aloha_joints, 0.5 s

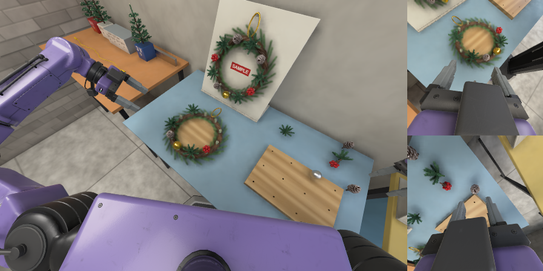R joints 119 120 81 121 -36 -145 124, 281 -535 136, 1 0 -100, -91 -42 -1, 49. L joints 115 82 74 102 -14 -96 -40, 462 297 206, 2 -71 -71, -100 -3 1, 84. Torso joints 631. Base. Camera 117 9 571, 51 7 -86, 13 -99 0
[1.999, 1.428, 1.293, 1.779, -0.243, -1.684, -0.690, 0.90, 2.080, 2.095, 1.417, 2.106, -0.631, -2.527, 2.162, 0.52, 0.631, 0.000, 0.000, 0.000]

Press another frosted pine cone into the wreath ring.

[2.000, 1.428, 1.293, 1.778, -0.242, -1.686, -0.689, 0.90, 2.246, 2.228, 1.096, 2.121, -1.011, -2.328, 1.947, 0.52, 0.630, 0.000, 0.000, 0.000]
